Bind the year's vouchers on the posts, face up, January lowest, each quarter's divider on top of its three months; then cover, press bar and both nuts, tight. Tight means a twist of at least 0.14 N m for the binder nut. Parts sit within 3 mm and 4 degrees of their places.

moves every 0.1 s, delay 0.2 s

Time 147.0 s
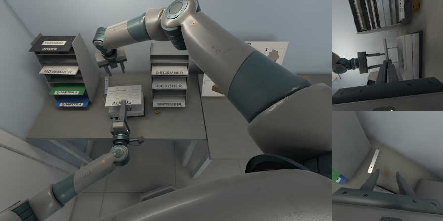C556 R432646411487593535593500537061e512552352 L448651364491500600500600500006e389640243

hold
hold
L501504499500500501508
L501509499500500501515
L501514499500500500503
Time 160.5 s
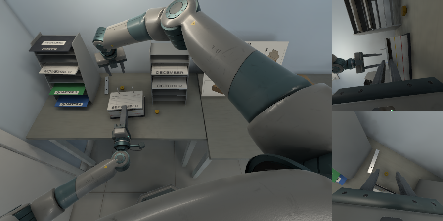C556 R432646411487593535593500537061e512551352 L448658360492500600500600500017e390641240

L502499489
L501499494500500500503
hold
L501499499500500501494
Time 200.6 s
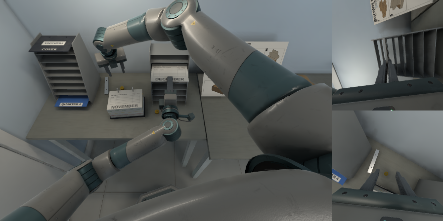C556 R432646411486593535593500537061e512551352 L504627378501501600500600499006e430640273

L487499452
L476502455
L465506462501499500500e465506470
L458512469501498500500
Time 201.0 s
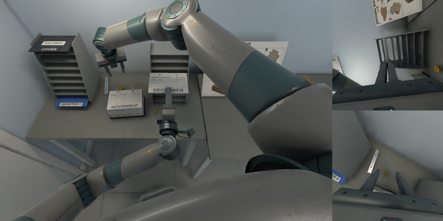C556 R432646411486593535593500537061e512551352 L502627361501501600500600499006e426645263

L453517477501496501500
L450523481501496501500e459498471
L448525484501495500500
L448525486501495500500
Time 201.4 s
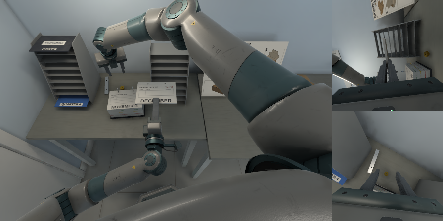C556 R432646411486593535593500537061e512551352 L487632351499501600500600499006e413647252

L450523492500496500500e464491478
L452520499500496500500
L458516508
L464512515
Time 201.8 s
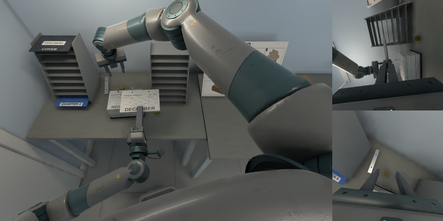C556 R432646411486593535593500537061e512552352 L469640347494500600500600500006e400645242

L470509523e480487509
L472507528
L474505532
L476504531
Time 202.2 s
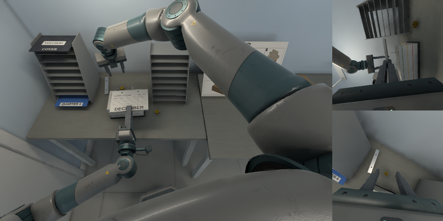C556 R432646411487593535593500537061e512552352 L456645353492500600500600500006e391641241

L483503523
L490501514
L496500505
L499499501
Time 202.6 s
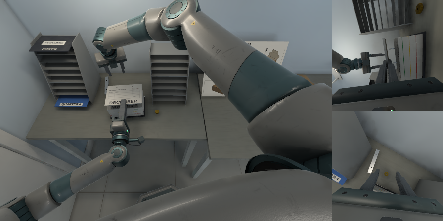C556 R432646411487593535593500537061e512551352 L448647363492500600500600500006e387638245

hold
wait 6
L502499500
hold
hold
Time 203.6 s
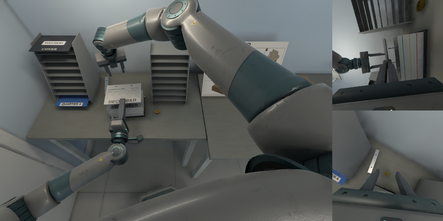C556 R432646411487593535593500537061e512551352 L447647364492500600500600500006e386637246

hold
L502500500
L502501500
L502503500
L501504499
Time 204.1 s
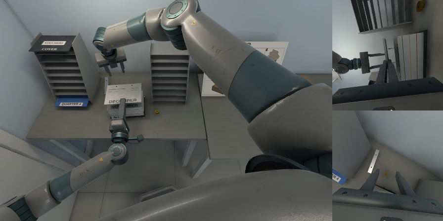C556 R432646411487593535593500537061e512551352 L448647364492500600500600500006e387637246

L501505499e501499503
L501504499
L501504500
L501504500
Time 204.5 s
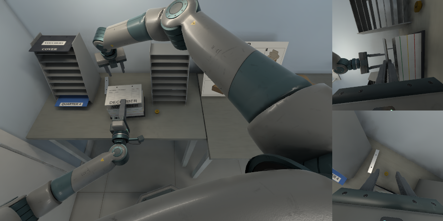C556 R432646411487593535593500537061e512551352 L448649364491500600500600500006e387638246

L501504499
L502504499
L502503499
hold
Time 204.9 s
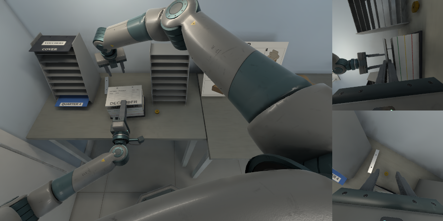C556 R432646411487593535593500537061e512552352 L448651364492500600500600500006e388638246

hold
hold
L501500499500501500514
L501501498500501501506
L501502498
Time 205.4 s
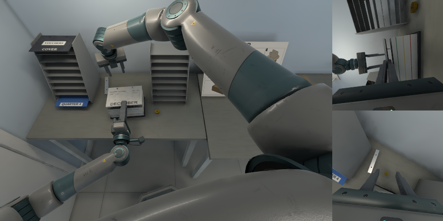C556 R432646411487593535593500537061e512552352 L448652364491500600500600500006e388638246

hold
L501499499501500500500
hold
hold
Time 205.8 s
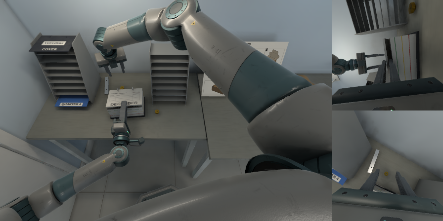C556 R432646411487593535593500537061e512552352 L448653364492500600500600500012e388638245

hold
hold
L501499494
L501499489500500500505
L502499484
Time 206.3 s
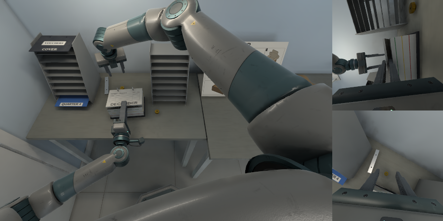C556 R432646411487593535593500537061e512552352 L448653364492500600500600500012e388638245

L502499483
L502499482
L502499484
L502499489
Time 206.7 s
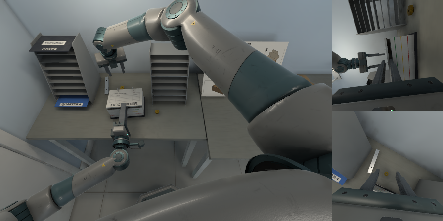C556 R432646411487593535593500537061e512552352 L448653360492500600500600500017e387639242

L502499495500500500503
hold
hold
L501499499500500500495
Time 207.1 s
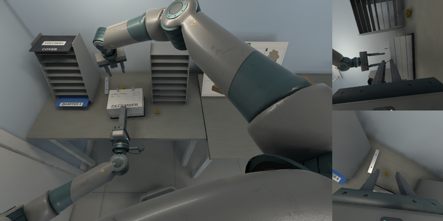C556 R432646411487593535593500537061e512552352 L449653356492500600500600500020e387639239

hold
hold
L480504499498500500500e483490499
L460509499496501500500
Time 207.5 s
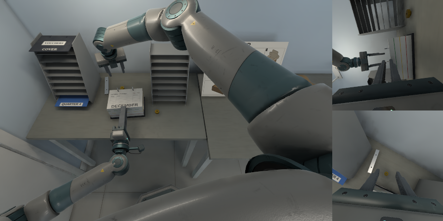C556 R432646411487593535593500537061e512552352 L449653356492500600500600500015e387639239

L444511500494502500500
L441512500493502500500
L441511500493502500500e460468487
L442512500493502500500
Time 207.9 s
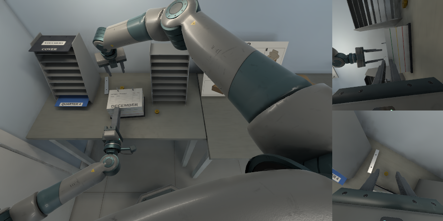C556 R432646411487593535593500537061e512551352 L438655356493504600500600496015e378634237

L442512499493502500500
L441513499493502500504e468468488
L442512498493502500500
L442512498493502500497
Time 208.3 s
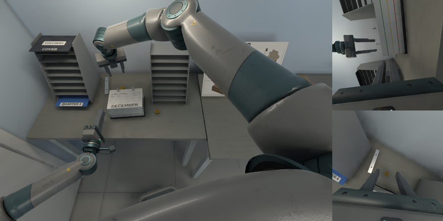C556 R432646411487593535593500537061e512552352 L414661356496514599500599486018e362620230

L442512498493501500500
L442512498493501500500
L442511499493502500500e483475493
L444511501493502500500
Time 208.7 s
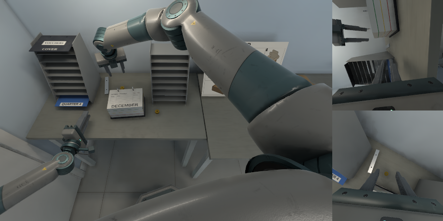C556 R432646411487593535593499537061e513551352 L396665356498521598500598479016e355613227

L452509506494501500500
L464508511495501500500
L479503521497501500504
L490501528
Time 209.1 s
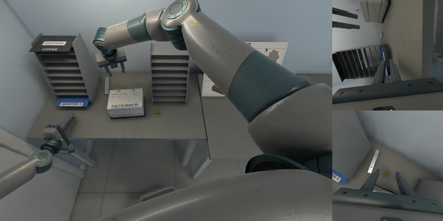C556 R432646411487593535593499537061e513552352 L376669357500528596500596472016e350606224

L497499530
L499498527
L500498522500499500504
L501498520500499500497e505502521
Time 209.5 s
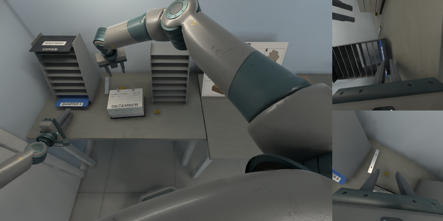C556 R432646411487593535593500537061e513552352 L371671365501531595500595469016e352606230

L501499518
L501499517
L501500511
hold
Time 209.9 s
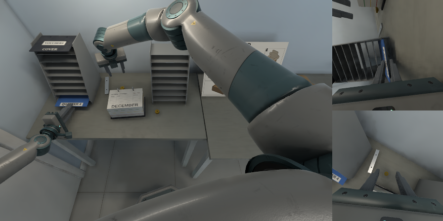C556 R432646411487593535593499537061e513551352 L370670374500531595500595469017e354608238

hold
hold
hold
hold
L502498500
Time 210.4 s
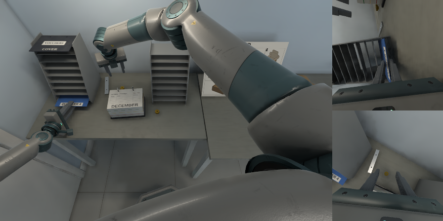C556 R432646411487593535593500537061e513551352 L370671376500531595500595469017e354608239

L502497500
hold
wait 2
L501498499500500500483
hold
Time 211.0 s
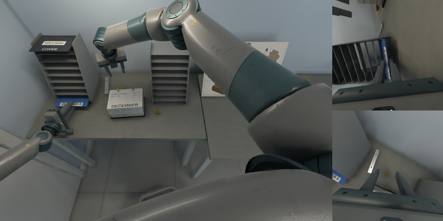C556 R432646411487593535593500537061e513551352 L370670376500531595500595469017e354608239

L501499499
hold
hold
hold
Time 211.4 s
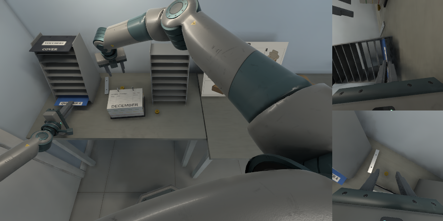C556 R432646411487593535593500537061e513552352 L370669377500529596500596471006e354608239

hold
L501499494500500500500
L501495490503500500500
L501492486505500500500
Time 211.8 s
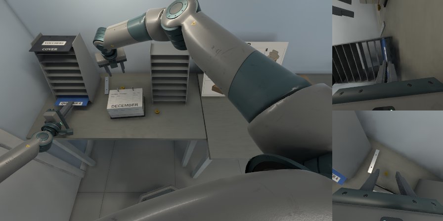C556 R432646411487593535593500537061e513552352 L370669377500528596500596472005e355609239

L500491485506500500500
L501492480506501500500
L501494475505501500500
L501495467504500500500
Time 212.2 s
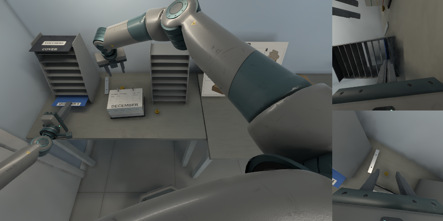C556 R432646411487593535593500537061e513552352 L370665373500520598500598480001e356612233

L501494461
L503496456502500500500
L503496456502500500500
L505496457503500500500
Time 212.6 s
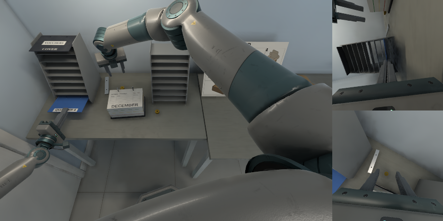C556 R432646411487593535593500537061e513551352 L370664359500516599500599484001e353611220

L507494460503500500500
L518489470504499500500e497495483
L531482483505498500500
L543477494506497500500
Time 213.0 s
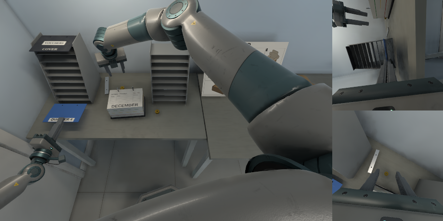C556 R432646411487593535593500537061e513551352 L372663346500513599500599487001e352608212

L549475501506497501500
L552474504507497501500
L554475505506497500500
L556480505505497500500e521528515
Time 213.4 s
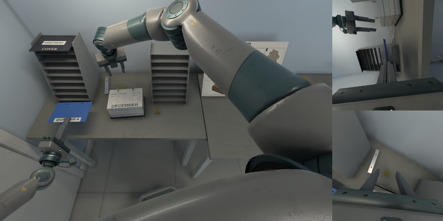C556 R432646411487593535593500537061e513551352 L388654344496506600500600494001e355612210

L558484506
L560489508502498501500
L560492509502499500500
L558494512502499500500e534532525
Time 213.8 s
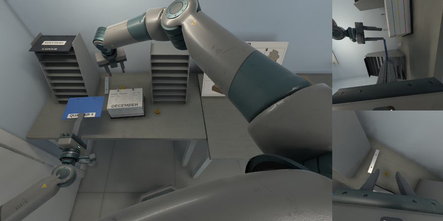C556 R432646411487593535593500537061e513551352 L405649346493502600500600498001e360620214

L555495515
L549496518
L544498520
L540499522e530518530
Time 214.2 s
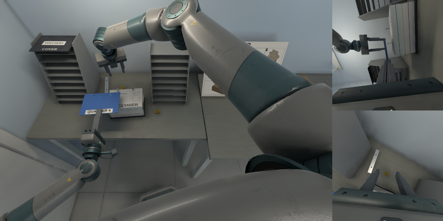C556 R432646411487593535593500537061e512552352 L427647351491500600500600500001e375633224

L538499523
L538499524
L536499523
L528499517
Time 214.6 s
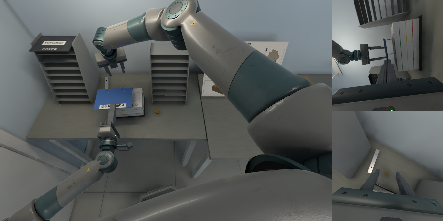C556 R432646411487593535593499537061e512552352 L440647359491500600500600500001e385640233

L518499510
hold
L503499501
hold
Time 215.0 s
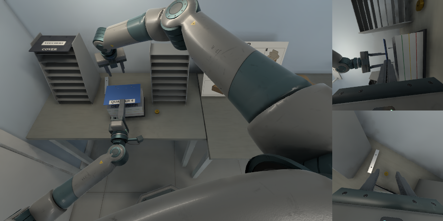C556 R432646411487593535593500537061e512552352 L447647364491500600500600500001e392642238

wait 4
L501501499
L501502499
L502504499
L502504499e501500503
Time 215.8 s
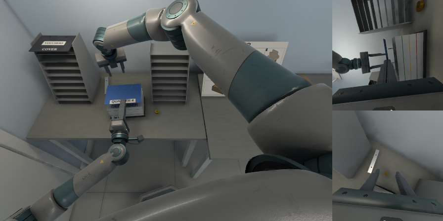C556 R432646411487593535593500537061e512552352 L448648364492500600500600500001e392643239

L501505499
L501505500
L500505500
L501504500
